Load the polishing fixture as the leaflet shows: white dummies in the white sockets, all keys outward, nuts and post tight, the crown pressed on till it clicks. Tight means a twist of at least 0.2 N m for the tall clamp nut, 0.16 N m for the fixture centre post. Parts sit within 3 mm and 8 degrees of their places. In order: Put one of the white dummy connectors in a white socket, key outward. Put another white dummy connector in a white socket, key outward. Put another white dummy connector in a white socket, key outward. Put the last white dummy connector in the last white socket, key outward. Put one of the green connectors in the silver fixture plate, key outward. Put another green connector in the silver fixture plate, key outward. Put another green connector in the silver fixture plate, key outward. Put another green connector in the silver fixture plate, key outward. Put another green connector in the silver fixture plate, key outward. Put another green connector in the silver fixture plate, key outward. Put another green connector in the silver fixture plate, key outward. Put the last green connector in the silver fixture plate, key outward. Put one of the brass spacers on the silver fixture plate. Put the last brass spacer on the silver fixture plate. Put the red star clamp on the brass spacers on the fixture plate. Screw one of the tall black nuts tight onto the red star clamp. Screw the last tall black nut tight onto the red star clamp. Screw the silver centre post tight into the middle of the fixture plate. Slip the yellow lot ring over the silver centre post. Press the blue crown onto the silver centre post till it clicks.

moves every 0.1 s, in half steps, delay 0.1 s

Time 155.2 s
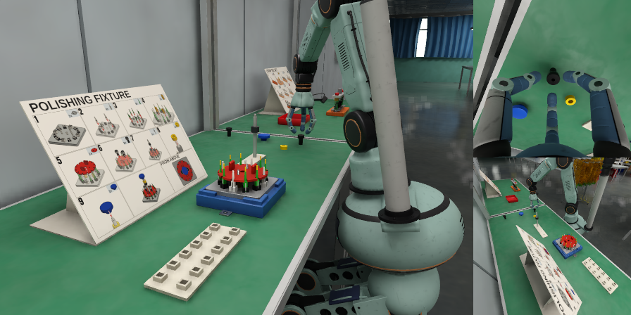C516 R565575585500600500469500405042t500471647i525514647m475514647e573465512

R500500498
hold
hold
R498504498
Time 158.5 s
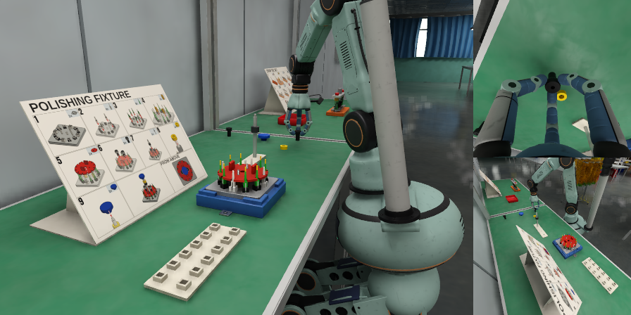C516 R557575574500600501483501401021t500482646i516510647m484509646e574463502

R439494408500462500500
R439492406498462500500
R444490401498462502500
R452488401498462502500
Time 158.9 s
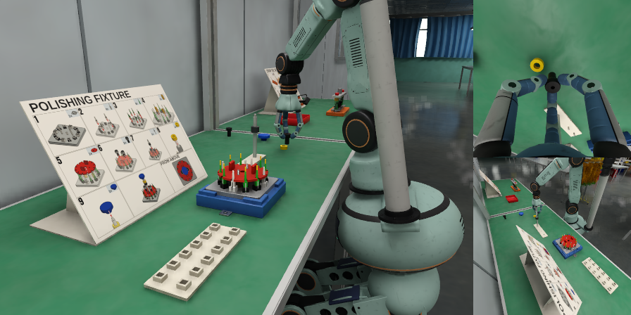C516 R544573554501600501512501401021t500482646i516510647m484509646e581460490

R463484399498462502500
R471482398498462500500
R473480399498464500500
R471478400496464501500
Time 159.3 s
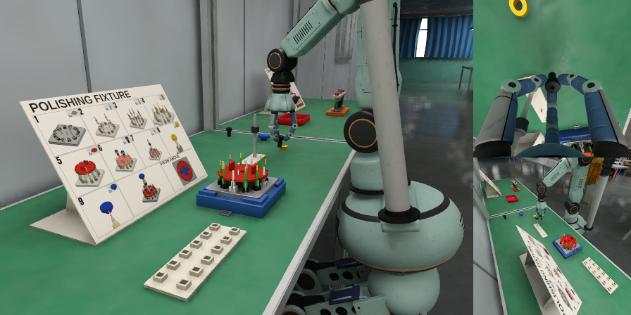C516 R536570532501600502539502408021t500482646i516510647m484509646e593459484

R469476398496462501500
R467476398496462499500
R463476399498464500500
R459476400498464502500
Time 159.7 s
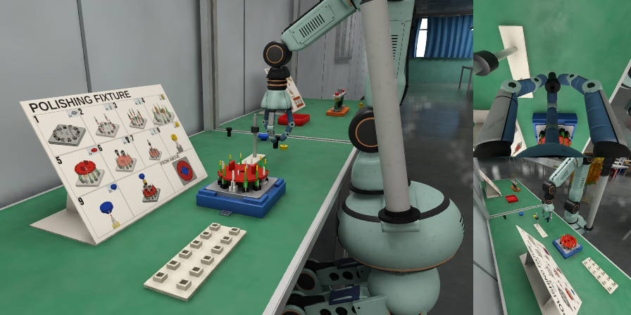C516 R529564510501600502563501423021t500482646i516510647m484509646e602460490

R457478400496462501500
R457478400496462499500
R455478397496462499500
R455478397496462499500
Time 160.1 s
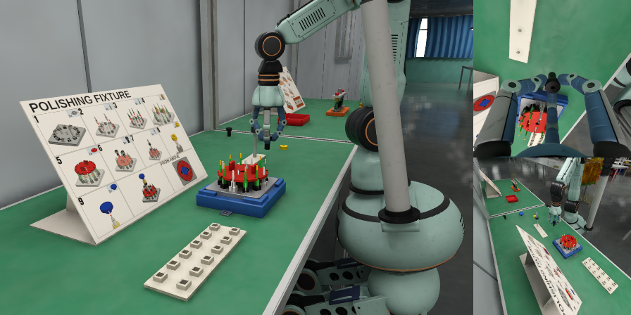C516 R520559488500600502582501443021t500482646i516510647m484509646e596460499

R455478399498464500500i494495497
R453478399498464500500
R456484402496464499500
R462494413496468499500
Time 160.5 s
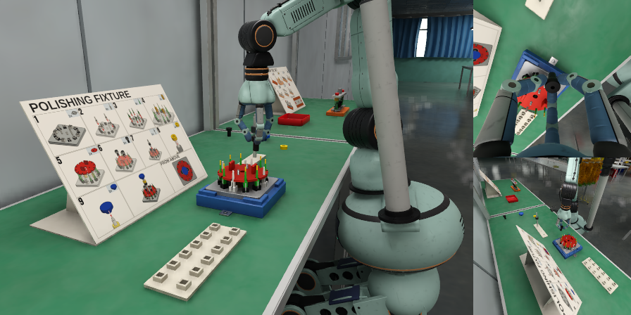C516 R510554466501600502595500468021t500482646i517509647m484509646e582461498

R477512442498478502500
R489526473498490502500
R498522491
R498508498
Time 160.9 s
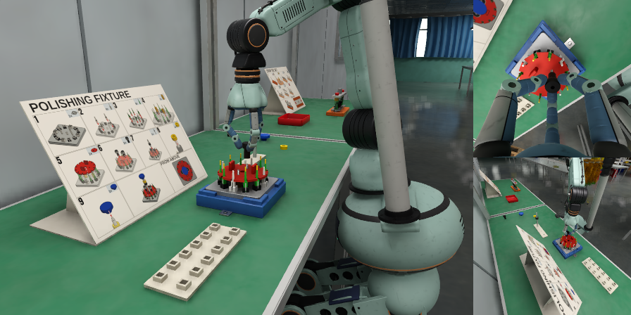C516 R506557456500600501598500481021t500482646i517509647m484509646e575462495

hold
hold
hold
R500500500499500496500
R498502500497498493500
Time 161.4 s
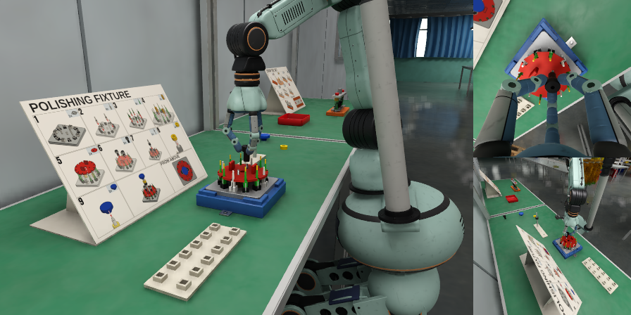C516 R506558455501600500598500481021t500482646i517509647m484509646e575462495

R498504500497498495500
R500508500
R502508500
R500508500
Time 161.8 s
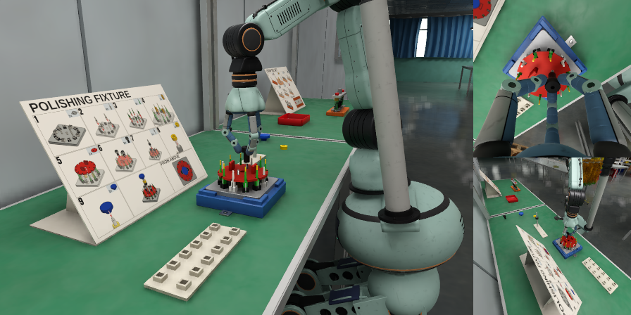C516 R506559455504600499598496482021t500482646i517509647m484509646e574462495

R498510500
R498512500
R500510500
R500508500
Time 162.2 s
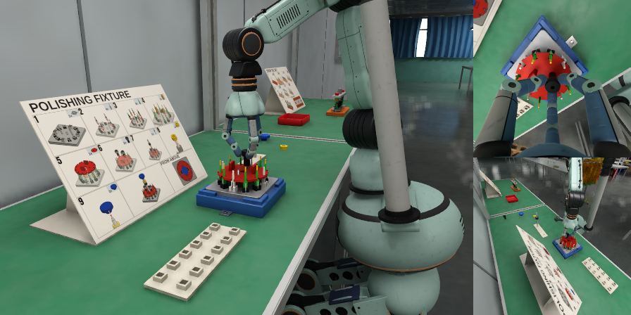C516 R506561455504600499598496482021t500482646i517509647m484509646e573462494

R500506500
hold
Rm506494497
hold
R500502498500508500500t500506498i491494496m507493496
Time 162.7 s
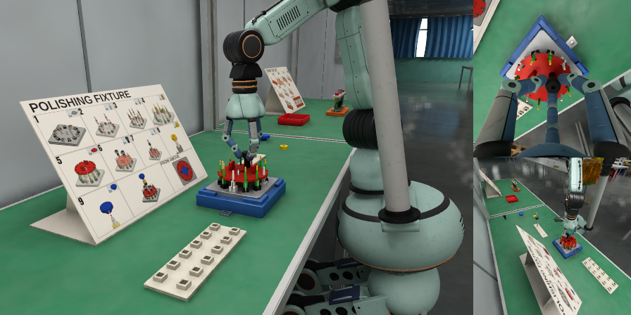C516 R506562455503600499598496482021t500482646i517510647m485509646e573462494

R500502498502546500500t500508497i489492494m509492495
R500504500502588498500i488493494
R498504500502608498500t500509496
R498502500504612499500
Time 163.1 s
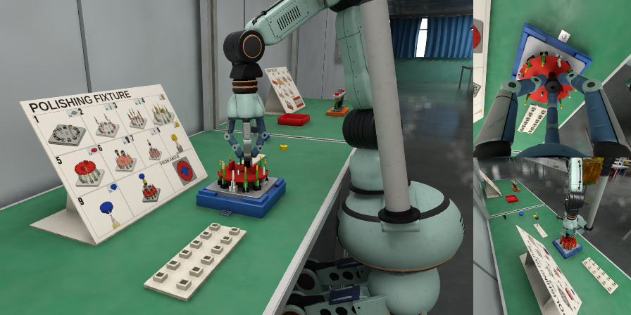C516 R506562456503600498575496434021t500482646i517509646m485509646e573462494

R498502500504610499500
R498502500502608498500
R498502500502610498500
R498502498504610499500
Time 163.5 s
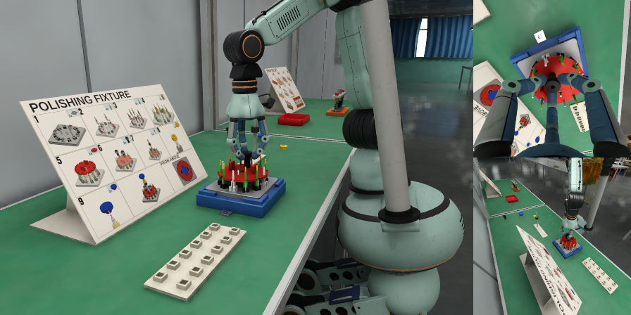C516 R506562456503600498502498400020t500482646i517509646m485508646e573462494

R498500498504612499500
R498502500502610498500
R498502500502610498500
R498500498504610499500
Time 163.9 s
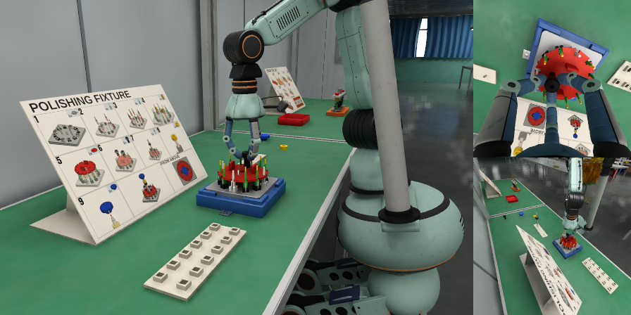C516 R506562455503600499427501432020t500481647i517508646m485507646e572462494

R498500498504610499500
R498502498502610498500
R500502498502608500500i490495496m509496496
R500500498504608501500
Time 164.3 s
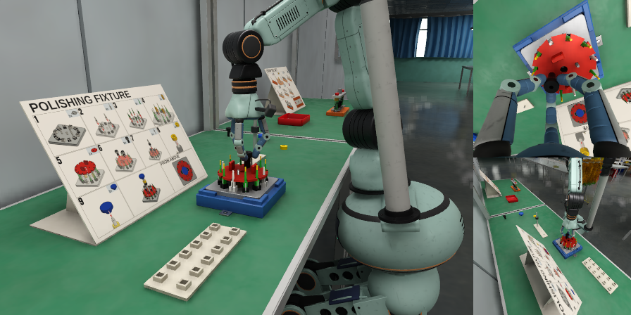C516 R506562455503600499400503507020t500481647i516508646m484507646e573462494

R498500498504610499500
R498502498502612498500
R498502500502612498500
R498502500504610499500t500511496i492493496m511494495
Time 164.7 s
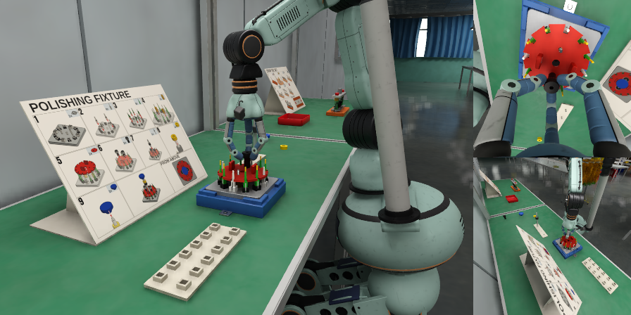C516 R506562455503600499438503578021t500481647i515509646m484508646e572462494

R498500498504610499500
R498500498504610501500
R498502500504610501500
R498502500502610498500
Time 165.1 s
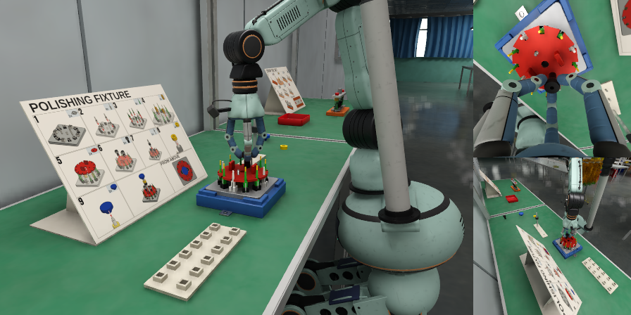C516 R506562455503600500516500599020t500482647i516509646m484509647e573462494

R498502500502610498500
R498502500504602499500
R498500498502564500500
R498500500500524500500
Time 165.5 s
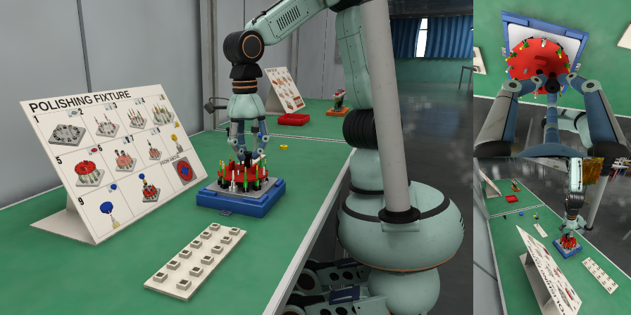C516 R506562455504600499574498567021t500483647i516509647m484510647e573462494

R498502500i490492494m510492494
hold
Rt500507497i492494496m508494496
R500500498503500505500t500502499i497498499m503498499
R500498498503492507500t500499500i501500500m499501500
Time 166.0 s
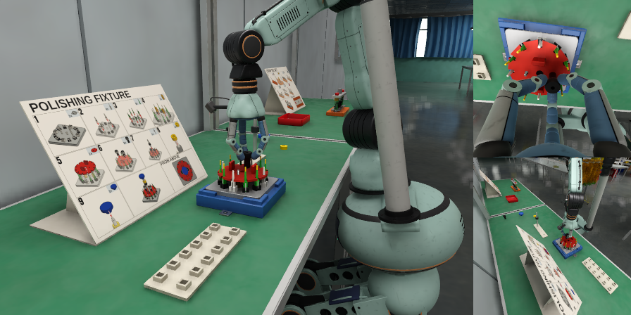C516 R506562455503600499576498565021t500483647i516509646m484510646e573462494

R500500500501454504500t500497500i503501500m497501500
R500500500500416500500t500495500i504502500m495502500
R500500500500398500500t500494500i504502500m495502500
R500500500500396500500t500496500i502501500m497502500
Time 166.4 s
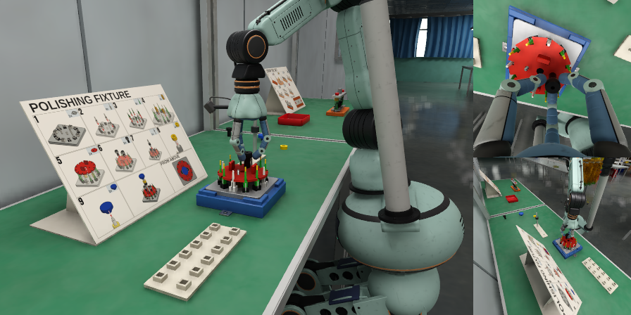C516 R506562455501600501542499591029t500479647i520511647m481511647e574462495

R500500500500394500500m499500500
R500500500500394500500
R500500500500396500500
R500500500500394498500
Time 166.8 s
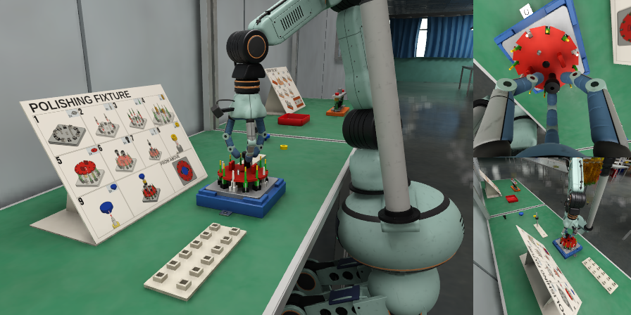C516 R506562455500600501464499593033t500476647i521512647m479512647e574462495

R500500502500394498500
R498500502500396500500
R500500500498394500500
R500500498500396498500
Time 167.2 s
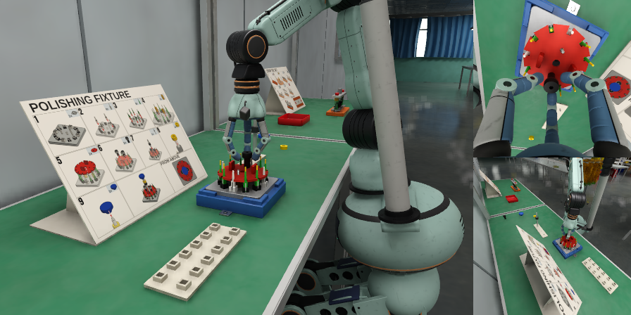C516 R506562455500600501408499539033t500476647i521512647m479512647e574462495

R500500500500396498500
R500500500500394500500
R500500502500394500500
R500500500500396500500
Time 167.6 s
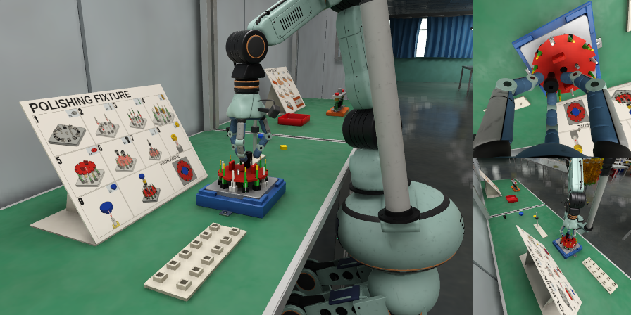C516 R506562455500600501408500462033t500476647i521512647m479512647e574462495

R500500500500394498500
R500500500500396498500
R500500500500394500500
R500500500500394500500
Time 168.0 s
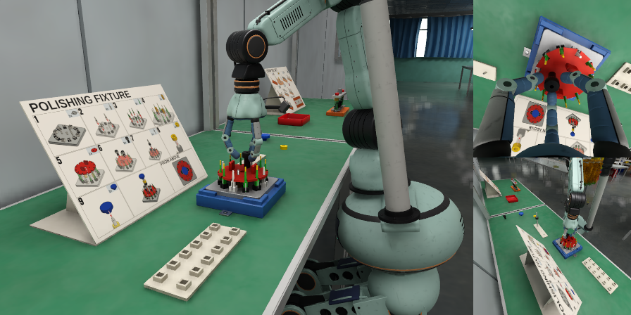C516 R506562455500600500463500407033t500476647i521512647m479512647e574462495

R500498500500394500500
R500498500500396498500
R500500500500396498500
R500502500500394500500
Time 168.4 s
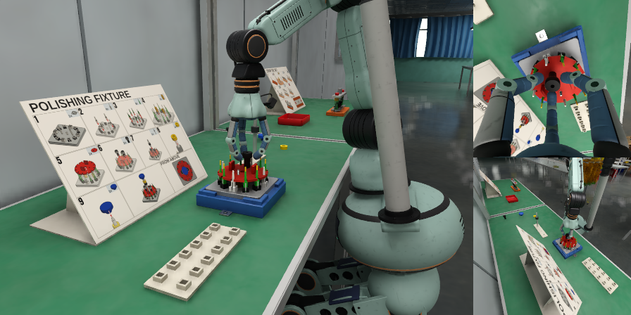C516 R506562456500600500541500409033t500476647i521512647m479512647e574462494

R500500500500396500500
R502500500500396500500t500506500i495498500m505498500
R500500500500396500500
R500500500500402500500t500506500i495497500m505498500
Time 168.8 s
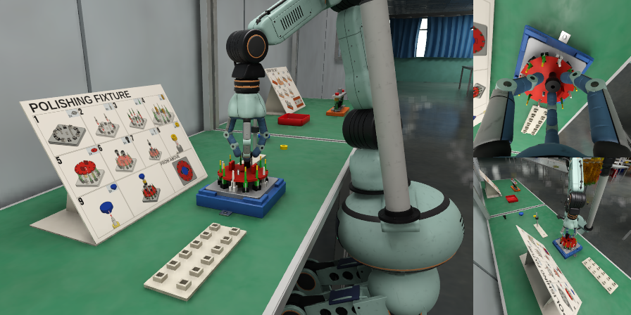C516 R506562456500600501594500465028t500478647i519511647m481511647e574462495

R500500500500438498500t500506500i495497500m505497500
R500500500500478500500t500501499i498499499m501499499
Rt500505498i494496497m505497497
Rt500507496i491493495m510494495
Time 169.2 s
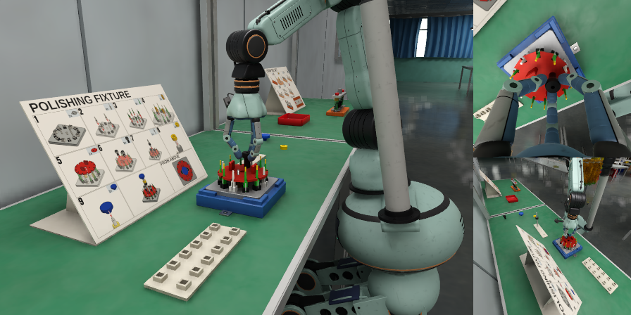C516 R506562456500600501600500503023t500482647i517511647m483510647e574462495

R500500500500508500500t500510496i489492494m512494494
R500500500500546500500
R500500500500584500500t500509496
R500500500500602500500i489494494m510492495
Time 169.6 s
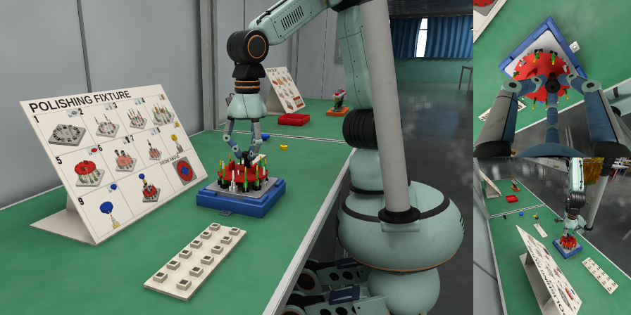C516 R506562456500600501598500479021t500483647i517509647m485510646e574462495

R500500500500604500500i488495494
R500500498500604500500
R500500498500606500500
R500500500500606500500
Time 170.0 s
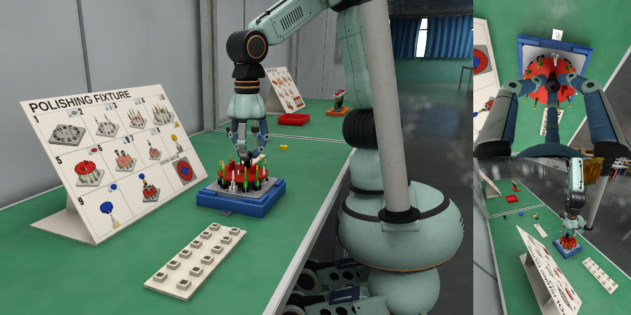C516 R506562456500600500554500416021t500482647i517508647m485510646e574462495

R500500500500606502500
R500500498500606502500
R498500498500604500500
R498500498500604500500i488496495m509492495
